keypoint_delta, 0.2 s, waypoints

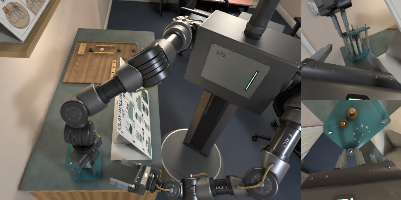R -171 749 312, 0 100 0, 47 0 88, 24. L -68 799 296, -95 0 30, 26 50 83, 110. Base. Camera 920, 5 77 64, 100 -7 0

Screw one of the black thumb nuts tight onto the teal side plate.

R501500500507500524490500478 L500500501 B500500499
